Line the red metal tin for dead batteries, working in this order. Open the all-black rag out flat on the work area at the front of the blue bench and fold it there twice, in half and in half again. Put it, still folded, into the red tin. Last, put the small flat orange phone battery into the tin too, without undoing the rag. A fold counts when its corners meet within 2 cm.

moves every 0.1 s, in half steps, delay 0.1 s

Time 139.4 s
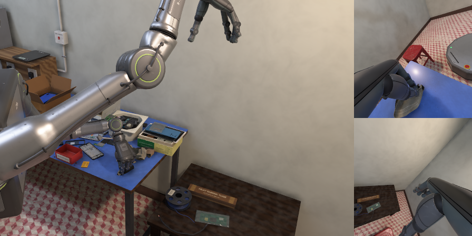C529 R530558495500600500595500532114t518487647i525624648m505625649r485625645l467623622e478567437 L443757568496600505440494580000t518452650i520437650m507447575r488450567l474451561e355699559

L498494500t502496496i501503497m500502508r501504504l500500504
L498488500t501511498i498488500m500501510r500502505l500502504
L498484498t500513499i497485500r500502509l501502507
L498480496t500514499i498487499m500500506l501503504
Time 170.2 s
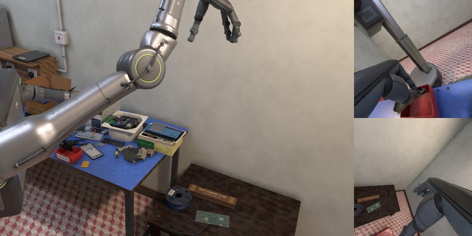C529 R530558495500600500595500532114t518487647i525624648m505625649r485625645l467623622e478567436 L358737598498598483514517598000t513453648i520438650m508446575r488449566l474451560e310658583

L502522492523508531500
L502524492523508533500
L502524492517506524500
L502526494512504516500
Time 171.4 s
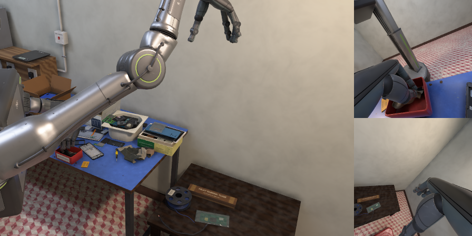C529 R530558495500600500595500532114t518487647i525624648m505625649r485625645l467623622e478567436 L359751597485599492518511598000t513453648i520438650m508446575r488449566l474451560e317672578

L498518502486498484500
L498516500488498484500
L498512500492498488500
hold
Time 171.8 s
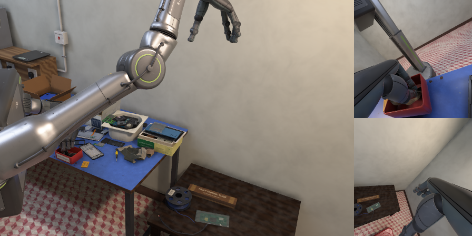C529 R530558495500600500595500532114t518487647i525624648m505625649r485625645l467623622e478567436 L359754597493599485518516597000t513453648i520438650m508446575r488449566l474451560e318673578

hold
L498498498500500500500
hold
hold
hold
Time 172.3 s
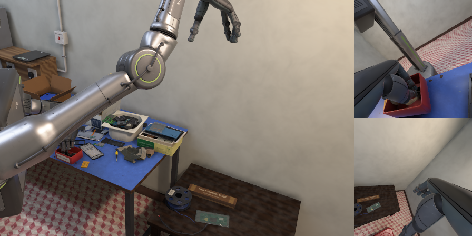C529 R529558495500600500595500532114t518487647i525624648m505625649r485625645l467623622e478567436 L359755597495599484518517597000t513453648i520438650m508446575r488449566l474451560e319673578

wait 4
L500500500
L502502502
L502502502t508478491i503522490m500501503r500501502l501501502
L502498502t507496497i499499499m500501507r500502508l501502507
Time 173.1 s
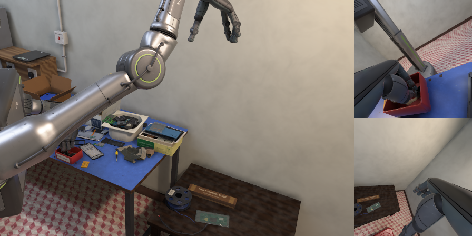C529 R530558495500600500595500532114t518487647i525624648m505625649r485625645l467623622e478567436 L359755598495599484518517597000t512453648i521439650m508447575r488449567l474451561e320673578

L500494502500500500500t506508500i497486501m500503510r500502507l501502506
L500490500t506510500i496484500m500502509l500501504
L500486498t504511501i497488499m500500503r500502504l501502503
L498484498t501505500i500497499m500500503r500502504l501501503
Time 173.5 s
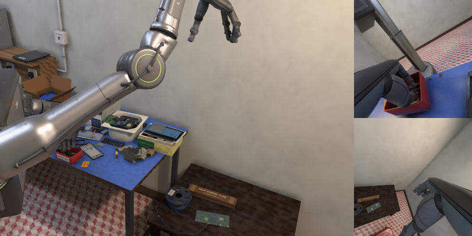C529 R530558495500600500595500532114t518487647i525624648m505625649r485625645l467623622e478567436 L360755598495599484518517597004t518460648i518426650m508449586r488451574l474453567e320673578

L498480498i500501500m500499502
L498472498t499499500r500500502l500500502
L500460496504492498500r500499501l500500502
L500450496508484496500i500501500
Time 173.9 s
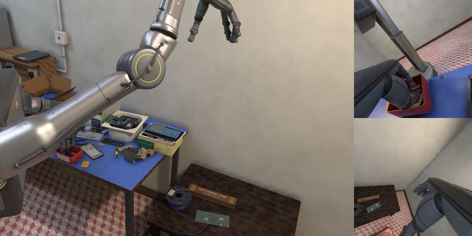C529 R530558495500600500595500532114t518487647i525624648m505625649r485625645l467623622e478567436 L360751598495599484518517597008t518463648i518425649m508448588r488453578l475454570e318671579

L500444494512480496500
L504446490512478496500t500502500i500498500
L510454486510472496500t500506500i500495500
L518462484508466496500t500509500i499491500
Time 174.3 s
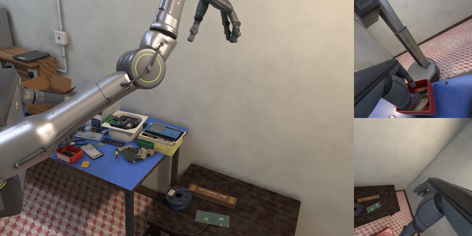C529 R529558495500600500595500532114t518487647i525624648m505625649r485625645l467623622e478567436 L360743598498600491507509599009t518463648i518425649m508448588r488452578l475454571e310661581

L527472481506460498500t500509500i499491500
L533480479506458500500
L535488477504456500500
L537490475504456500500i500499500
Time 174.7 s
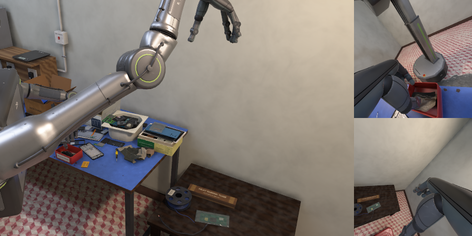C529 R530558495500600500595500532114t518487647i525624648m505625649r485625645l467623622e478567436 L365738595499600495484505599023t518473648i518416649m508448588r488452578l475454571e304653583

L537490475504456498500
L539490475504456498500
L539488475506454498500
L537490477504458500500
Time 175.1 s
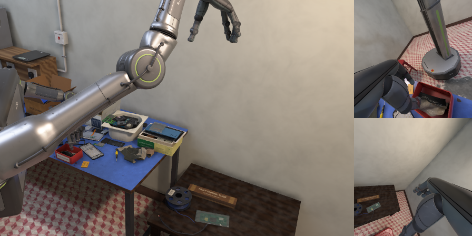C529 R529558495500600500595500532114t518487647i525624648m505625649r485625645l467623622e478567436 L372737592500600497459502591024t518473648i518415649m508448588r488452578l475454571e300649582

L524492483504470500500
hold
L502496496500494498500
hold
